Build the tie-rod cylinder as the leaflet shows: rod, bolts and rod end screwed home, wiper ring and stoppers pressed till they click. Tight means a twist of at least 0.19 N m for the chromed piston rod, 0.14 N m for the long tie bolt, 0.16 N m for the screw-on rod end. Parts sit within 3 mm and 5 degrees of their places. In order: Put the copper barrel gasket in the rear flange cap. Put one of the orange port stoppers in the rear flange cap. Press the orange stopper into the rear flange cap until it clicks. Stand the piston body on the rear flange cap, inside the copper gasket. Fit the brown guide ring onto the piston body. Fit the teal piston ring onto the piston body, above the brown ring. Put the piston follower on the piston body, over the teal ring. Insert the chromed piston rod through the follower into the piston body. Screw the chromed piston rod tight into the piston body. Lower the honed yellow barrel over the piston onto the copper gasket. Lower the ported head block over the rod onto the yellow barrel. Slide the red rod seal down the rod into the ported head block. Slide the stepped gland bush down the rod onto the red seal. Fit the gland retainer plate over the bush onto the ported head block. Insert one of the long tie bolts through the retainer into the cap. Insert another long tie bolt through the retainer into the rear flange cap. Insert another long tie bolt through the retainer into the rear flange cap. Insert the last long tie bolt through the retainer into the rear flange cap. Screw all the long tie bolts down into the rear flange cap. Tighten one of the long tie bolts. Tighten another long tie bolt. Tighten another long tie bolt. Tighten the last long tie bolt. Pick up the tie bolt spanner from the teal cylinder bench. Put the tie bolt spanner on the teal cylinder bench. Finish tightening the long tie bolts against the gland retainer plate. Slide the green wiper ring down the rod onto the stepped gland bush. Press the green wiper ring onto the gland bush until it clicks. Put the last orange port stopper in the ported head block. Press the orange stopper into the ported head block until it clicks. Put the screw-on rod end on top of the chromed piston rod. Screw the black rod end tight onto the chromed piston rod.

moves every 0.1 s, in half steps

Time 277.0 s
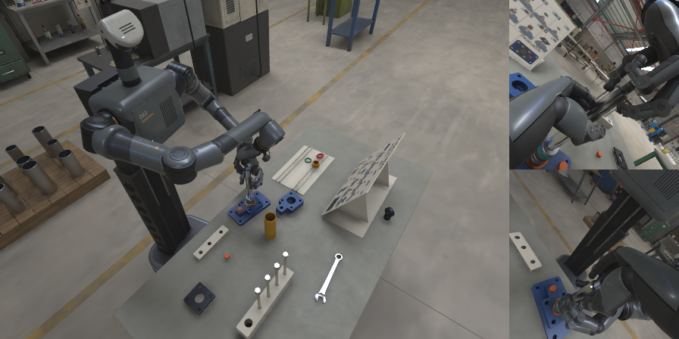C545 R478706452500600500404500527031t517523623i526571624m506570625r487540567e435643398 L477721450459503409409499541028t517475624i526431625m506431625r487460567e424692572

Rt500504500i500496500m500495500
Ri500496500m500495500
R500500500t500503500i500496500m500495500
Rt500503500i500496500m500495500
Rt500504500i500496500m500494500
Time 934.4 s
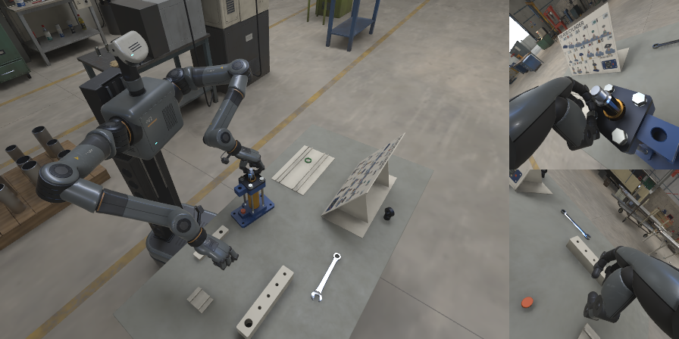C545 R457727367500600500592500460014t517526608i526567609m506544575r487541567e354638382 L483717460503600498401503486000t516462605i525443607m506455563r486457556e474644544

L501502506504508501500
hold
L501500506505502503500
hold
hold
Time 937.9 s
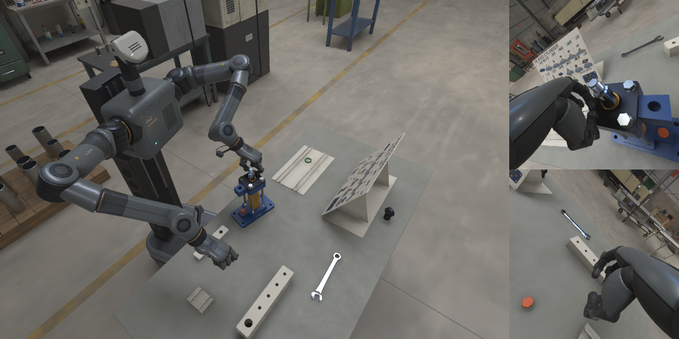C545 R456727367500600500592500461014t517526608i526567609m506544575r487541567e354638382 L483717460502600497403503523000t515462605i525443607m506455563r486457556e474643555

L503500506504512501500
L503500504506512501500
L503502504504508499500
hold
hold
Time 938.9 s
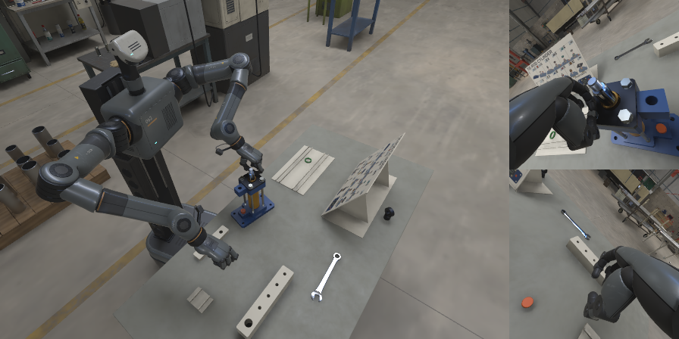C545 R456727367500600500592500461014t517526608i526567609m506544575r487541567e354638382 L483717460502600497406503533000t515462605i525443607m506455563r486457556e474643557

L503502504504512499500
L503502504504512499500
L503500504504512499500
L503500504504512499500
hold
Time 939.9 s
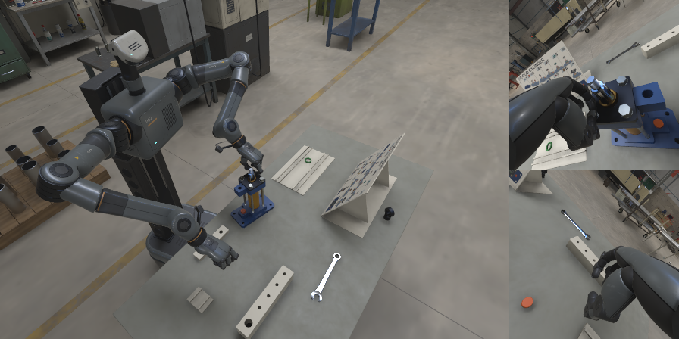C545 R457727367500600500592500461014t517526608i526567609m506544575r487541567e354638382 L483717460501600496410503543000t516462605i525443607m506455563r486457556e473643560

L507502505508506498500
L509502506510512498500
L507502507507514497500
L507502507504512499500
L507502505504512499500e497488505
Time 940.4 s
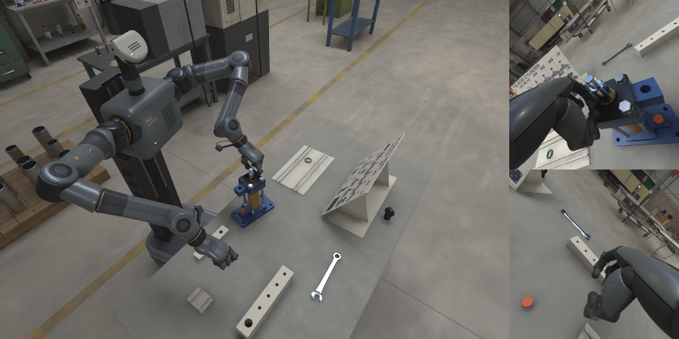C545 R456727367500600500592500460014t517526608i526567609m506544575r487541567e354638382 L483716461502600498414502552000t516463605i525443607m506455563r486457556e473643562

L507502505504512499500
hold
hold
hold
hold
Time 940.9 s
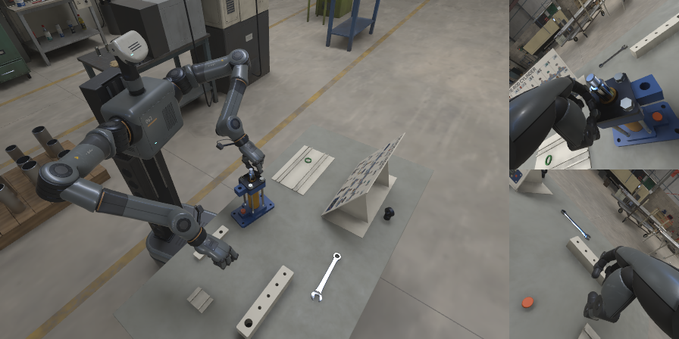C545 R456727367500600500592500461014t517526608i526567609m506544575r487541567e354638382 L484716461501600498417502556000t515461605i525443607m506455563r486457556e473641563

hold
Lt505491497i499511495
Lt505494499
Lt505496500i499511494
Lt505498501i499510495
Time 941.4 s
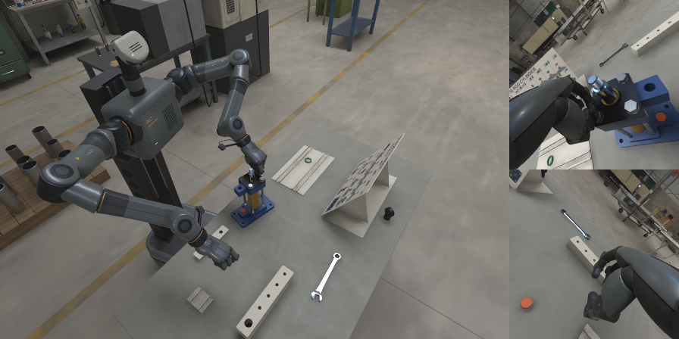C545 R457727366500600500592500461014t517526608i526567609m506544575r487541567e354638382 L486716461501600500417501556000t514448600i524449606m506455563r486457556e473641562

L494498509t504505503i500504497m500501503r500501502
L503496514t501518507i500495499m500502507r500501505
L507490515t501526507i501488500m500500508r500502509
R504496509 L510482518495498497500t500525507i501488500m500501508r500501508
L499486516496486499500t502517504m500500505
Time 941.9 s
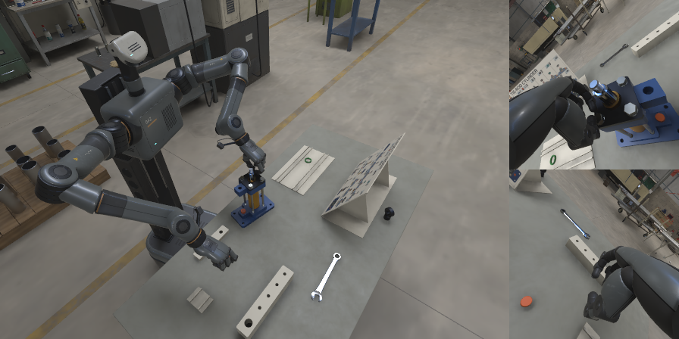C545 R456727366500600501592500460014t517526608i526567609m506544575r487541567e354638382 L485714460502600502417500556000t516461605i525441608m506456571r487459563e472639563

L494486501495474497500t501507501m500500503
R497502493 L492492489497470496500r500500501
R494502491 L492496489500468498500t501500499
R495500497 L497498494500466500500
L498500500500466500500e501494463
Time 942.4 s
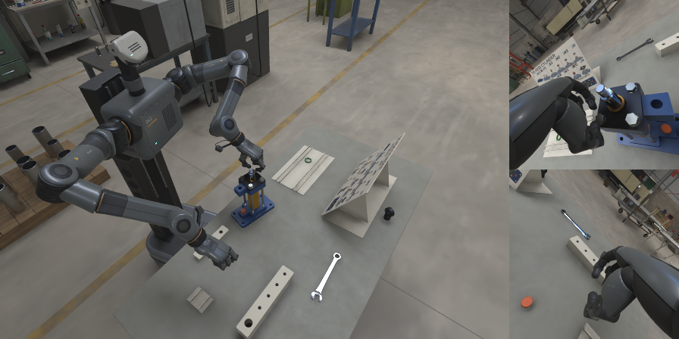C545 R456727366500600500592500461014t517526608i526567609m506544575r487541567e354638382 L484712461503600500405503530010t517472607i526435609m506456575r487459566e473640556

L499500504500466500500
R502500500 L498500502500466500500
R502502500 L498500500502466500500
L498500500502468498500
L498500500500468498500
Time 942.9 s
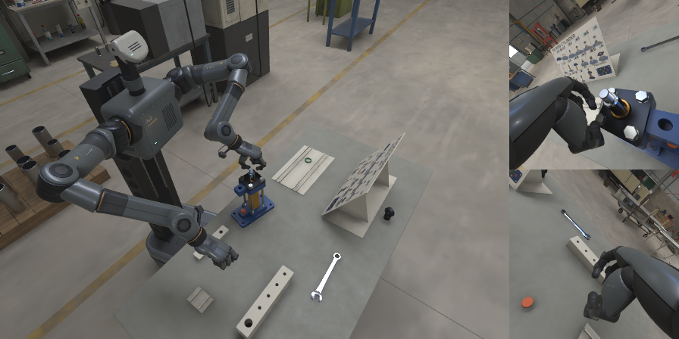C545 R456727367500600500592500461014t517526608i526567609m506544575r487541567e354638382 L484712461504600501400504498010t518472607i526435609m506456575r487459566e473640547

L498500500500466500500
L498500500500466500500
L498500500500466500500e496502468
L498502500500466500500
L500500498500468498500
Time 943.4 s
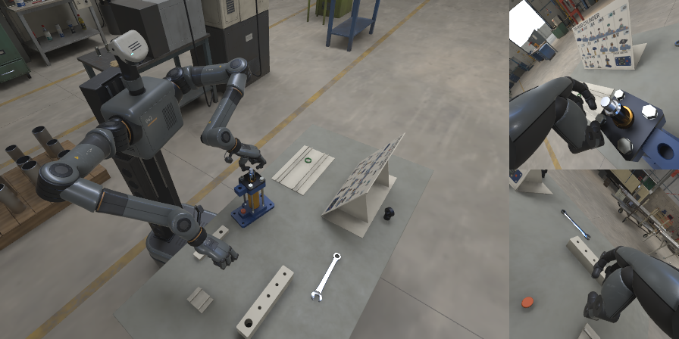C545 R456727367500600500592500461014t517526608i526567609m506544575r487541567e354638382 L483712461503600502406504466010t518472607i526435609m506456575r487459566e473642539

L500500500502468500500
L498500500500470500500e493496473
L498500500500480500500
hold
hold
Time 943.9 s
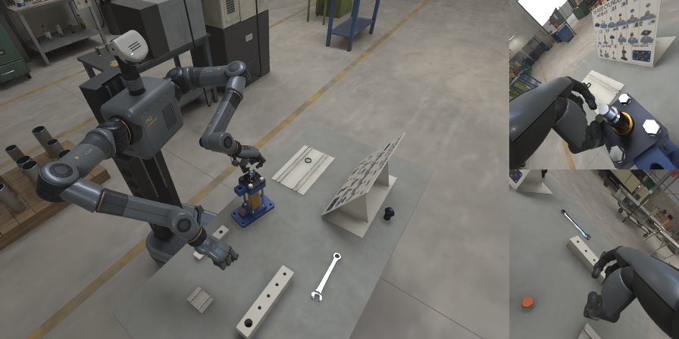C545 R456727367500600500592500461014t517526608i526567609m506544575r487541567e354638382 L483712461503600503415505447010t518472607i526435609m506456575r487459566e471642534

hold
L497504496498506502500
L497510494499510504500
L497512496499510504500
L498512498500510502500
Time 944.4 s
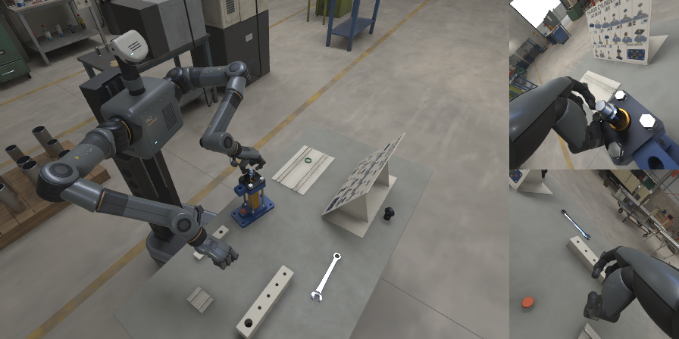C545 R456727367500600500592500461014t517526608i526567609m506544575r487541567e354638382 L482713461501600502412502452010t518472607i526435609m506456575r487459566e472643535

L500512500
L500510502500504500500
L500508500
L500504500
L500502500
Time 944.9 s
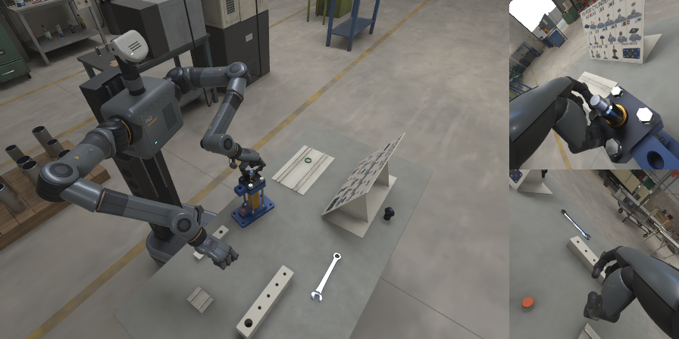C545 R456727367500600500592500461014t517526608i526567609m506544575r487541567e354638382 L482716461501600503411502455010t518472607i526435609m506456575r487459566e472644535

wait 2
Li500501500
L500500502500500498500t500496500i500505500
L498500502e498490498
L498502502500500498500i500505500e497492494
L498504500t500498501i500505500e499502496
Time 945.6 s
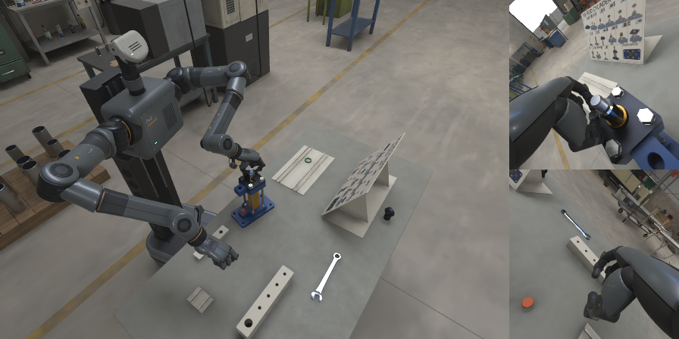C545 R457727367500600500592500461014t517526608i526567609m506544575r487541567e354638382 L483716461502600502411503455005t518469607i525439609m506456575r487459566e472642535

R500498500 L496506501i500501500
L496508501502500500500t500498500
Lt500497500i500500499
Lt500497500
Lt500497501
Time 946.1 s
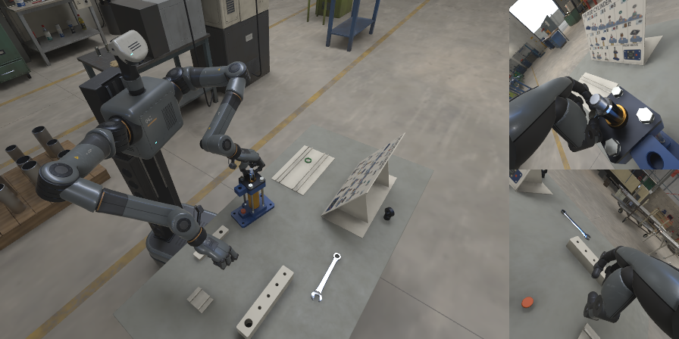C545 R456727367500600500592500461014t517526608i526567609m506544575r487541567e354638382 L482716460503600502411504455003t517466607i525437609m506456575r487459566e472643534

Lt500497501i500501500
Lt501500500i500503499
L500506502500502500500t501496498i499507497m500500498r500500498
L500506502500506500500t502490495i499512494m500500497r500500497
L500506502502508502500t503487494i499514492
L501504504502510502500i499512494m500500497r500500497
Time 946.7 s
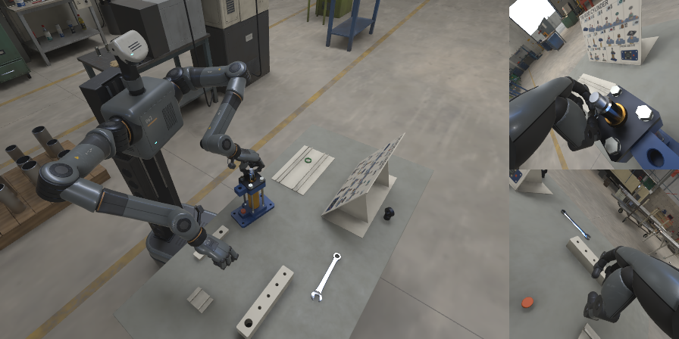C545 R457727367500600500592500461014t517526608i526567609m506544575r487541567e354638382 L483717461503600502409504458000t517463604i525442606m506456572r487459564e472643535

L498502502502510500500i499510496m500500497r500500497
L498502502502510500500m500500497
Lt502489496i499510496m500500497r500500497
L498502502504504501500i499511495m500500497
Lm500500497r500499497
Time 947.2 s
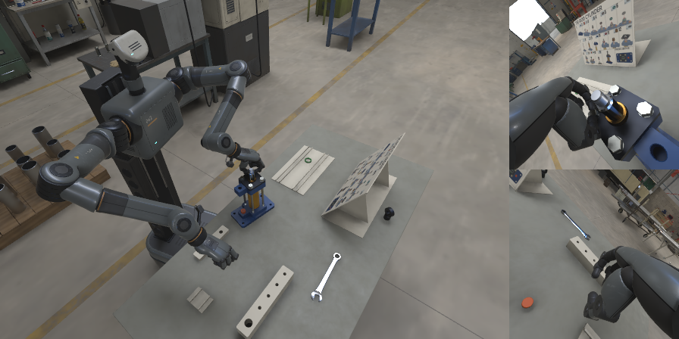C545 R457727367500600500592500461014t517526608i526567609m506544575r487541567e354638382 L483717461504600500407503464000t517463605i525442606m506456568r487459560e472643537

Lm500500497
Lm500500497r500499498
L498502500t503489496m500499498r500499498
hold
Lr500499499
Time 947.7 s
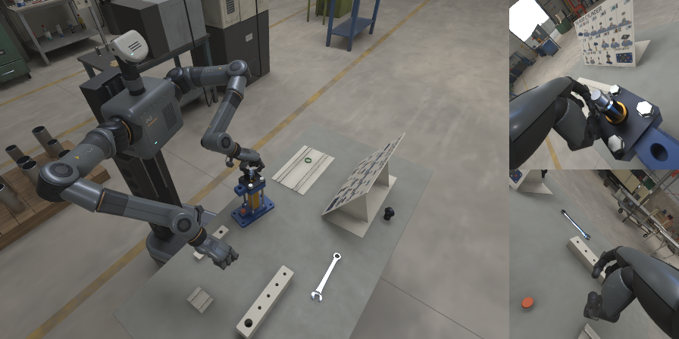C545 R457727367500600500592500461014t517526608i526567609m506544575r487541567e354638382 L483717461504600501407504464000t516463605i525442607m506455564r487458557e472643537

hold
hold
hold
L500502500504504501500
L500502498
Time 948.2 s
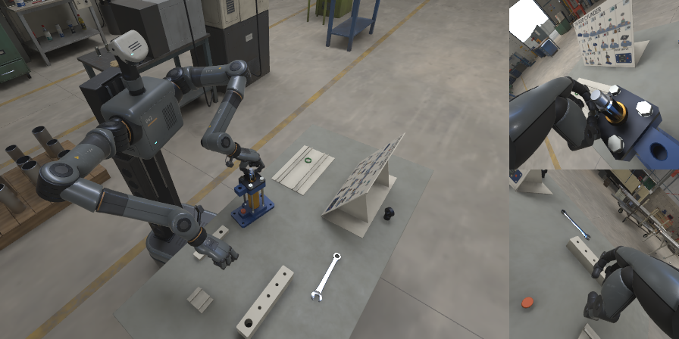C545 R457727367500600500592500461014t517526608i526567609m506544575r487541567e354638382 L483717461504600500406504466000t517462605i525443606m506455564r486457556e472642538

L500502498505504503500
L498502498505504503500
L498502500504504501500
L498502500504506501500
hold
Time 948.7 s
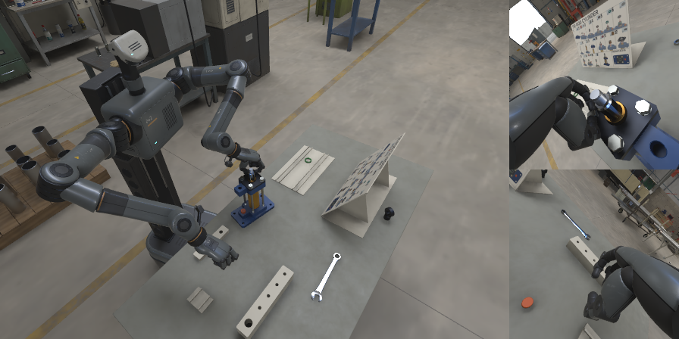C545 R457727367500600500592500461014t517526608i526567609m506544575r487541567e354638382 L483717460504600500405504469000t517462605i525443606m506455564r486457556e472642538

hold
hold
hold
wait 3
L498502500505506503500
L498502500505510503500
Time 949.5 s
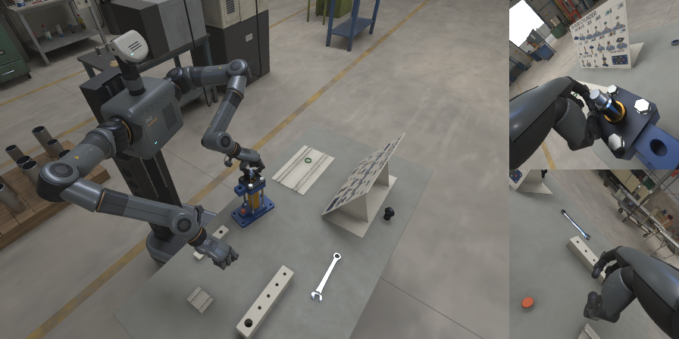C545 R457727367500600500592500461014t517526608i526567609m506544575r487541567e354638382 L483717460504600500404504471000t517462605i525442606m506455564r486457556e473642539

L498502500507510503500
L498500500507510503500
L498502500505510503500
L498502500504510501500
L498502500504508501500
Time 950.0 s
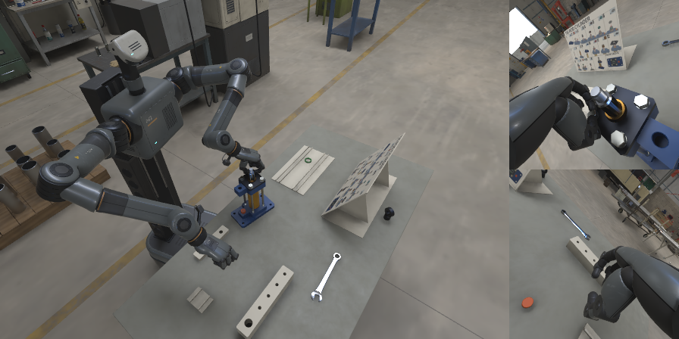C545 R457727367500600500592500461014t517526608i526567609m506544575r487541567e354638382 L483717460504600500403504478000t517462605i525442606m506455564r486457556e473642540

hold
hold
hold
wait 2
L499502496
L499502496507504503500
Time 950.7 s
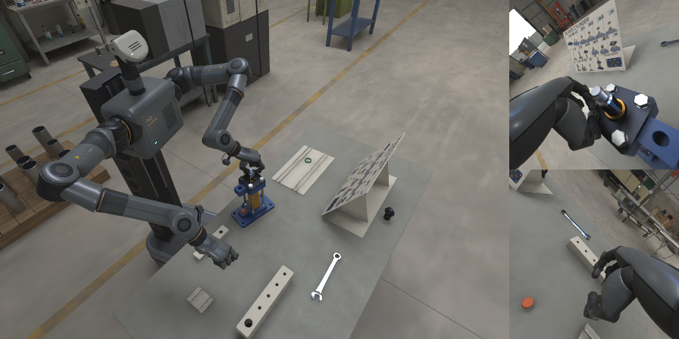C545 R457727367500600500592500461014t517526608i526567609m506544575r487541567e354638382 L483717461504600500402504479000t517463605i525442606m506455564r486457556e473642541

L499502496507506503500
L499502496505506503500
L497502496504506501500
L498502498504506501500
L501502506507504503500t503489496i499508496
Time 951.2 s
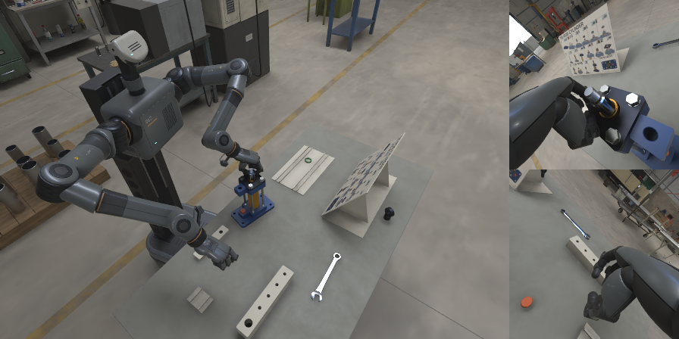C545 R456727366500600500592500460014t517526608i526567609m506544575r487541567e353638382 L482717458504600499401504484000t516459604i525448605m506455564r486457556e473642540

R501496506 L506500519t502491497i499508497
R504494511 Lt502492498
L504498520502500500500t503492497i500507497
R499496506 L504498520t504491497i499507497
L499500504500500500500t504490496i500508497r500500501 B500500500
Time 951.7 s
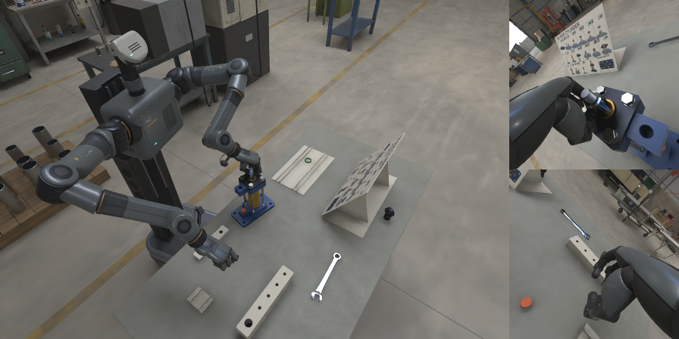C545 R457727366500600501592500460014t517526608i526567609m506544575r487541567e354638382 L482717458502600500401502488000t516451603i524456603m506455564r486457556e473642541

L501500506i499507497m500501502r500501502
R501498504 L503500507t502508504i501492506m500501504r500501504
L505500505i501490507m500501506r500502505
R497500496 Lm500500506r500501506
Lm500500506r500501505
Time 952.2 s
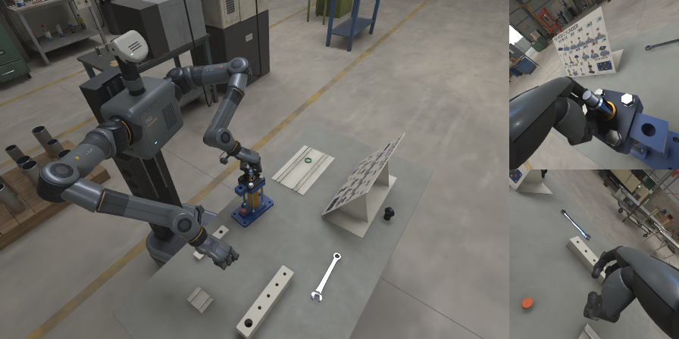C545 R457727367500600500592500460014t517526608i526567609m506544575r487541567e354638382 L482716458502600497401502489000t515455606i524452607m506456570r487459562e473642543

R498498500 Lr500501504
Lt503488493i499512492m500501500r500501500
Lt504485492i499515490m500500497r500500497
Lt503488493i499512492
Lt501506503i500495503m500500497
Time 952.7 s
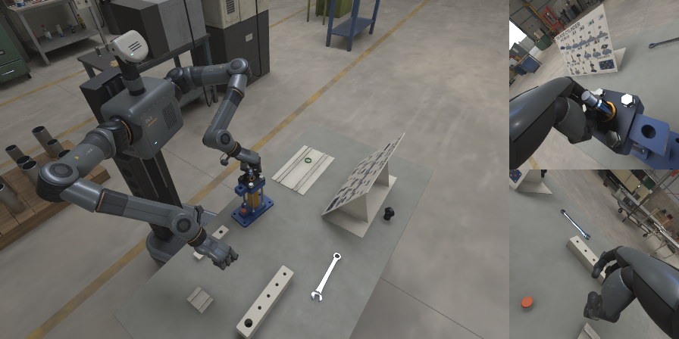C545 R456727367500600500592500460014t517526608i526567609m506544575r487541567e354638382 L482716458502600499401502488000t515449602i524458603m506456570r487460562e473642541

Lm500500501r500500501
R502500502 Lm500500504r500500502
L501506504m500500505r500500503
L501514506m500500505r500500503
L501514506500492500500m500500505
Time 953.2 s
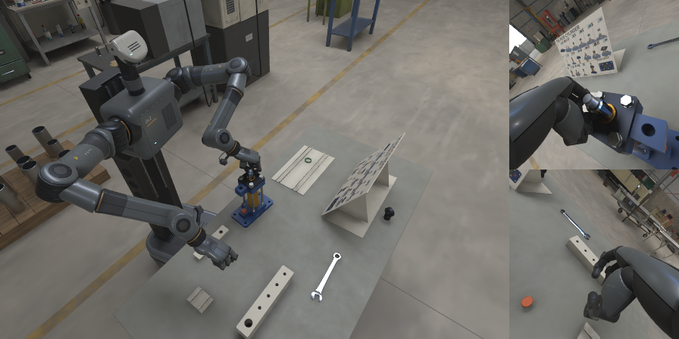C545 R456727366500600500592500460014t517526608i526567609m506544575r487541567e354638382 L482715457503600500401503488000t509451603i524455606m506456569r487460565e473641541

Lm500500505
R502500502 Lr500500501
L499514504m500500505
Lm500500503
Lt508501502i500500499
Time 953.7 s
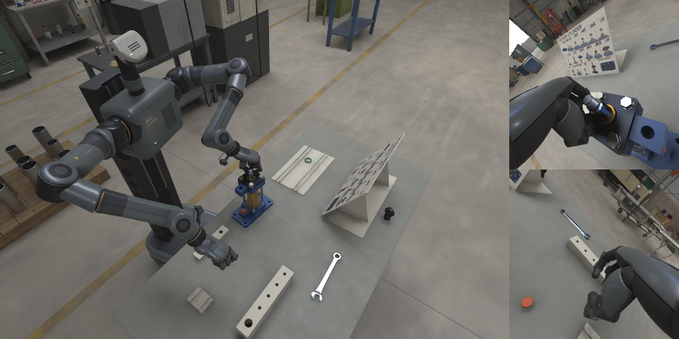C545 R456727366500600500592500460014t517526608i526567609m506544575r487541567e354638382 L482714457503600500401503486000t510455605i524451608m506456572r487460566e473641540

Lt508498501i500503498m500500501r500500499
Lt508493498i499508495m500500498r500500497
Lt509489496i499511493m500500497
Lt508492497i499509494m500500497r500500497
Lt507502502i500499500m500500497r500500497
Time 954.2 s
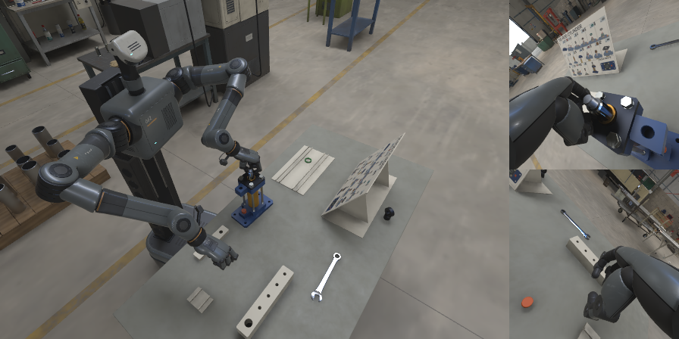C545 R456727367500600500592500460014t517526608i526567609m506544575r487541567e354638382 L482715457503600500401503486000t510451603i524454607m506456569r487460563e473641540

Lt508505505i500497502m500500501r500500499
Lt507506505m500501504r500500502
Lm500501505r500500503
Lm500500504r500500503
Li500498501r500500502
Lt508501502i500500499
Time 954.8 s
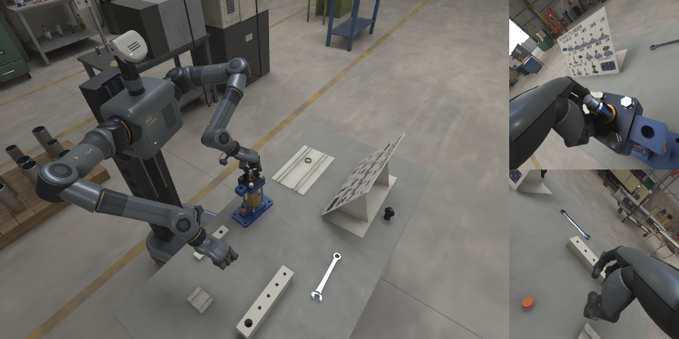C545 R456727367500600500592500460014t517526608i526567609m506544575r487541567e354638382 L482714457503600500401503486000t510455605i524451608m506457572r487460565e473641540

Lt508497500i500503498m500500501r500500499
Lt508494498i499507495m500500498r500500497
Lt508489495i499511492m500500497
Lt507494498i499507496m500500497r500500497
Lt508500502i500501499m500500497r500500497
Lt507505505i500496502m500501501r500499500
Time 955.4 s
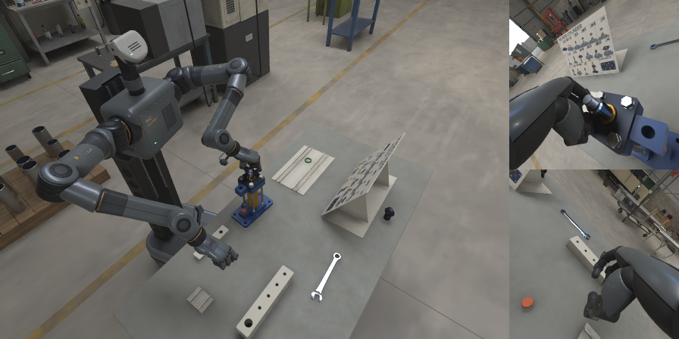C545 R456727367500600500592500460014t517526608i526567609m506544575r487541567e354638382 L482715457503600500401503486000t510451603i524455606m506455568r487460562e473642540

Lt507506505m500501504r500500503
Lm500501505r500500504
Lm500500505r500500503
Lr500500502
hold
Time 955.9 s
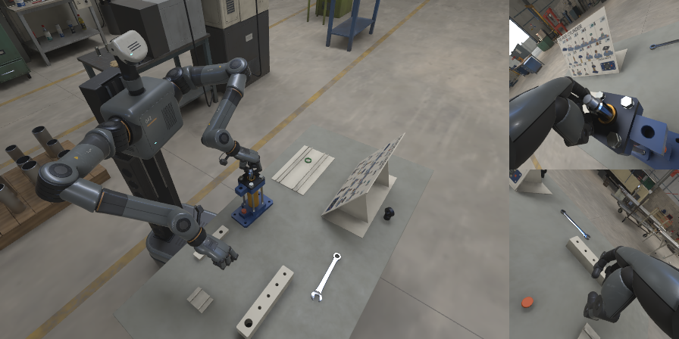C545 R456727367500600500592500460014t517526608i526567609m506544575r487541567e354638382 L482714457503600500401503486000t510454604i524452608m506457571r487459566e473641540

Lr500500501
Lt508502502i500501500
Lt508495499i499506496m500499500r500500498
Lt508490496i499511493m500500497r500500497
Li499510493
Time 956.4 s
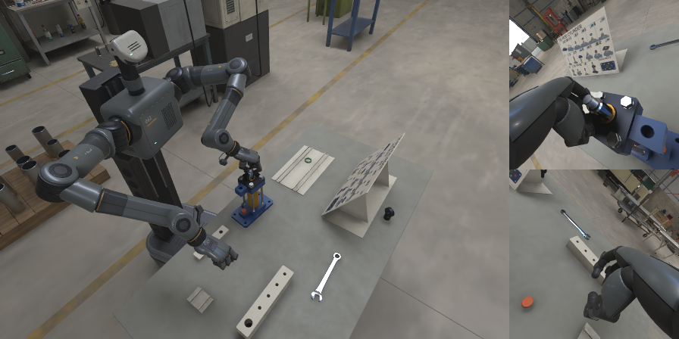C545 R456727367500600500592500460014t517526608i526567609m506544575r487541567e354638382 L482715457503600500401503486000t510454604i524452608m506456572r487459564e473641540

Lt507499501i500502499m500500497r500500497
Lt508504504i500497501m500501500r500500499
L501516506i500497502m500501502r500500501
Lm500501504r500500503
Lt505504503
L502512508t507507503i501493501m500500503r500500502
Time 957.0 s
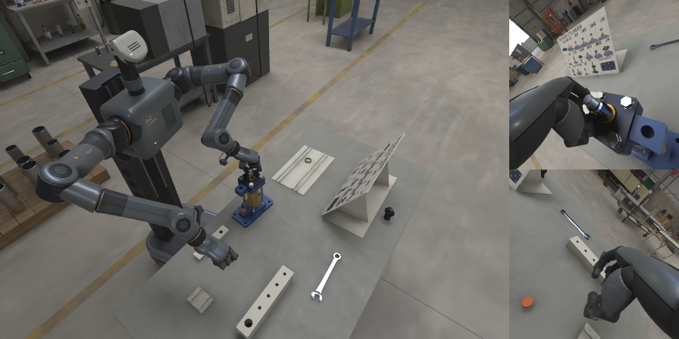C545 R456727367500600500592500460014t517526608i526567609m506544575r487541567e354638382 L482714457503600500401503486000t510455604i524452608m506457572r487459564e473641540

L502510510t506513503i501487501r500500502
L502504510t506516503i502485501m500499503
L500496510500496500500t502514504i501488501
L496484511502484498500t501507501m500500501
L492478512504474497500i500498500
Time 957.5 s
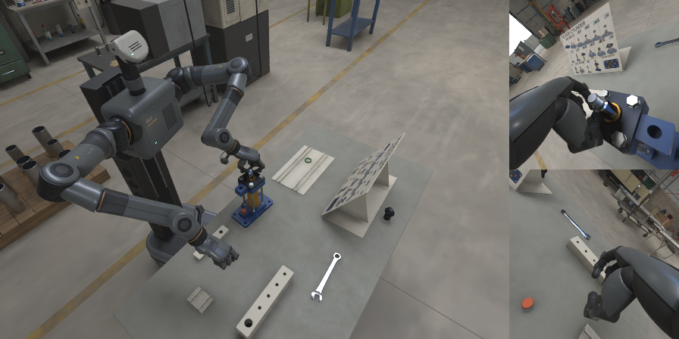C545 R457727367500600500592500460014t517526608i526567609m506544575r487541567e354638382 L482714460503600501402503481010t516472608i526435609m506456575r487459567e473641540

R498500498 L490482510506470497500
L492490510506472497500e493490475
L496496509504478497500e491486477
L500498508504484497500e493486483
hold
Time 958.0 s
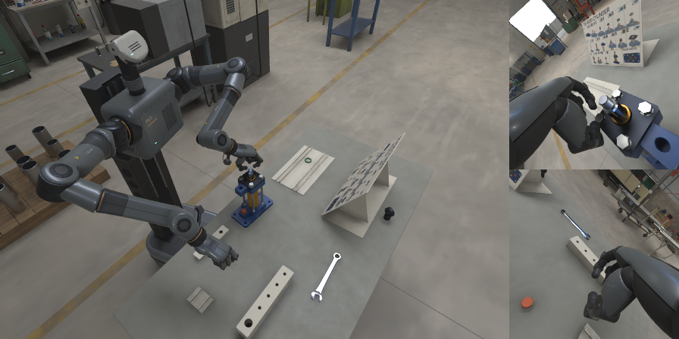C545 R457727367500600500592500460014t517526608i526567609m506544575r487541567e354638382 L480711463505600506409507459010t517472608i526435609m506456575r487459567e471638535

hold
hold
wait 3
L500502500
hold
hold
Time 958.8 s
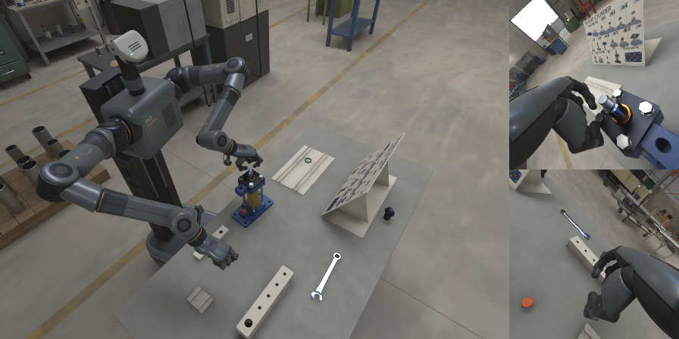C545 R456727367500600500592500460014t517526608i526567609m506544575r487541567e354638382 L480711462505600507409507459010t517472608i526435609m506456575r487459567e471638534

L502504502493496503500
L504510501487492507500
L502514502491486504500
L500514502496484501500
L498512500498488500500
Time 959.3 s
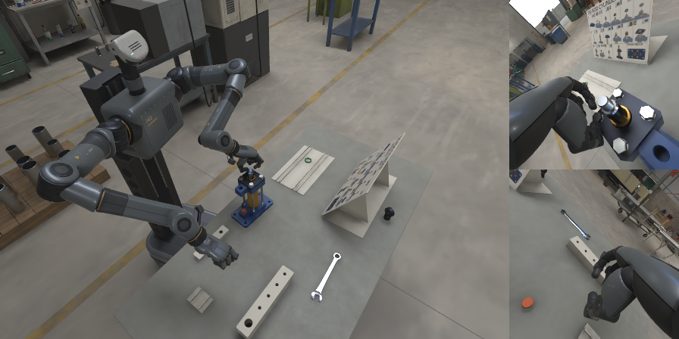C545 R457727367500600500592500460014t517526608i526567609m506544575r487541567e354638382 L481714463502600500413502450010t517472608i526435609m506456575r487459567e472641536

L498512498500494500500
L500508500
L500504502
L500502502
hold
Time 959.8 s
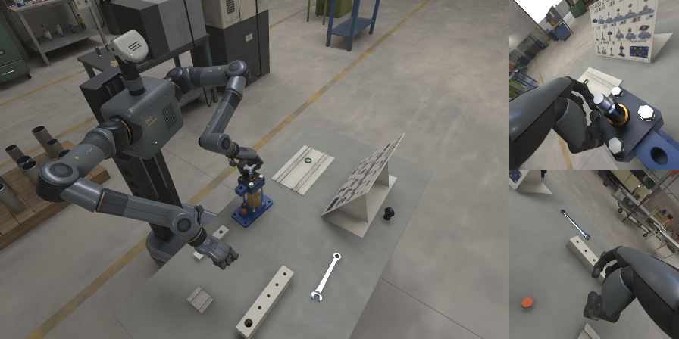C545 R457727367500600500592500460014t517526608i526567609m506544575r487541567e354638382 L480716463502600500415502448010t517472608i526435609m506456575r487459567e472642535

hold
L500500498t501497500i500503500
Lt500495500i499505500
L500502498
Li500505500
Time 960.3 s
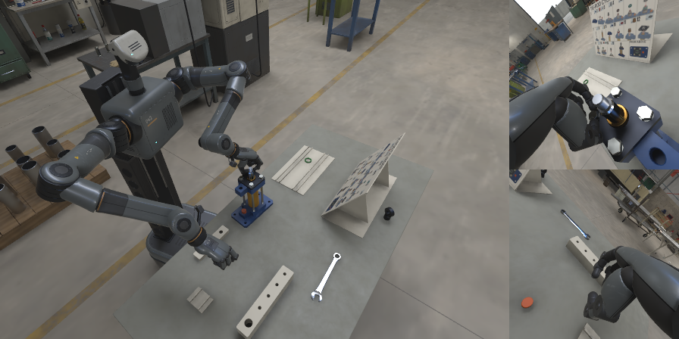C545 R457727367500600500592500460014t517526608i526567609m506544575r487541567e354638382 L480716462502600500415502448005t517469608i525438609m506456575r487459567e472642535

L498506500i499505500
L498508500i500505500
Lt501497500i500501500
L494508501t501496500
R500500500 Lt501495500
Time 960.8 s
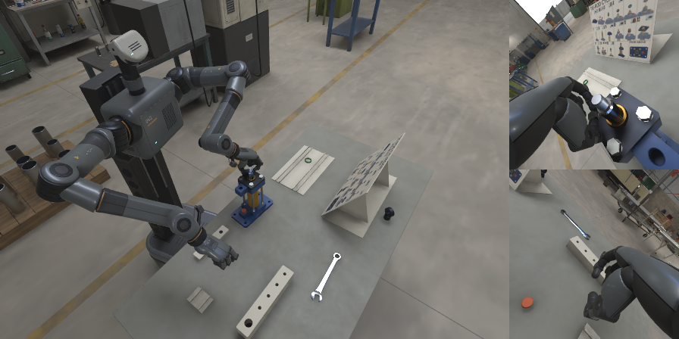C545 R456727367500600500592500460014t517526608i526567609m506544575r487541567e354638382 L480716462503600500415502448003t517467608i525438609m506456575r487459567e472642535

Li500501500
L498508502t501501500i500501500
Lt501498498i500504498m500500499r500500499
Lt501494497i499507497m500500497r500500497
Lt501491496i499510496
Li499509497m500500497r500500497
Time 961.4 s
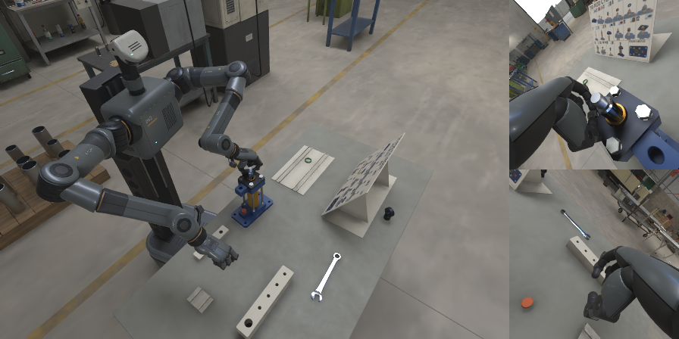C545 R457727367500600500592500460014t517526608i526567609m506544575r487541567e354638382 L480716462502600500415502448000t517465605i525441607m506456573r487459564e472642534

Lm500500497r500500497
Lt502495499m500500497
Lm500500497r500500497
Lm500500497r500500497
Lt501495499m500500497
